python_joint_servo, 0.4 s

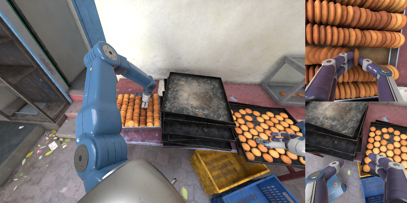R joints 144 -5 99 63 -39 -16, 624 -76 1009, 30 53 -79, 87 -50 0, 58, tips 0 -38 145, 12 37 147, -12 37 147. L joints 134 57 93 -78 -49 -111, 445 559 809, -8 23 -97, 62 77 13, 6, tips 0 13 146, 12 -11 147, -12 -11 147. Torso joints 705. Camera 129 62 1467, 43 53 -73, 77 -64 -1
right.servo_j([2.506, -0.079, 1.723, 1.106, -0.686, -0.282])
right.gripper.move(0.058)
right.move_thumb(0.000, -0.038, 0.145)
right.move_index(0.012, 0.037, 0.147)
right.move_middle(-0.012, 0.037, 0.147)
left.servo_j([2.341, 0.989, 1.629, -1.353, -0.847, -1.945])
left.gripper.move(0.006)
left.move_thumb(0.000, 0.013, 0.146)
left.move_index(0.012, -0.011, 0.147)
left.move_middle(-0.012, -0.011, 0.147)
torso.move(0.705)

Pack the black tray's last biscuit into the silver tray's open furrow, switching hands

right.servo_j([2.505, -0.078, 1.721, 1.105, -0.687, -0.281])
right.move_thumb(0.000, -0.037, 0.145)
right.move_middle(-0.012, 0.038, 0.147)
left.servo_j([2.329, 0.984, 1.627, -1.351, -0.834, -1.941])
left.gripper.move(0.000)
left.move_thumb(0.000, 0.012, 0.145)
left.move_index(0.012, -0.010, 0.146)
left.move_middle(-0.012, -0.010, 0.147)
